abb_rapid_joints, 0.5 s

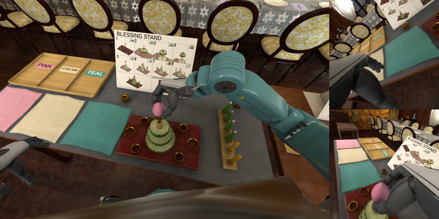R joints 44 33 -44 133 -128 82 -118, 373 -29 251, -23 45 -86, 93 35 -7, 33, tips 15 19 124, 21 69 125, 4 66 126. L joints -32 33 33 143 42 -75 10, 295 379 144, 0 0 -100, -100 0 0, 96, tips 15 12 123, 21 -106 124, 4 -106 125. Torso joints 364. Base. Head -8 55. Camera 121 -10 609, 57 -8 -82, -14 -99 0
T_ROB_R: MoveAbsJ [44.5,32.8,-44.1,132.6,-128.4,82.4,-118.0], vmax, fine, tool0;
T_ROB_R: g_MoveTo 33.1;
T_ROB_R: Set_thumb [14.7,19.0,124.1];
T_ROB_R: Set_index [21.4,68.6,125.1];
T_ROB_R: Set_middle [4.4,65.6,125.7];
T_ROB_L: MoveAbsJ [-31.6,33.5,32.6,142.5,42.1,-75.4,9.8], vmax, fine, tool0;
T_ROB_L: g_MoveTo 96.0;
T_ROB_L: Set_thumb [15.1,11.9,123.1];
T_ROB_L: Set_index [21.2,-105.6,124.3];
T_ROB_L: Set_middle [4.1,-106.2,125.3];
Set_torso [363.5];
Set_base [0.0,0.0,0.0];
Set_head [-8.0,55.0];

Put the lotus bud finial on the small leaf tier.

T_ROB_R: MoveAbsJ [43.0,33.2,-44.6,130.8,-128.3,80.6,-119.1], vmax, fine, tool0;
T_ROB_R: g_MoveTo 17.7;
T_ROB_R: Set_thumb [15.7,30.3,122.2];
T_ROB_R: Set_index [20.9,60.8,123.1];
T_ROB_R: Set_middle [4.7,61.1,123.6];
Set_base [0.1,0.0,0.0];
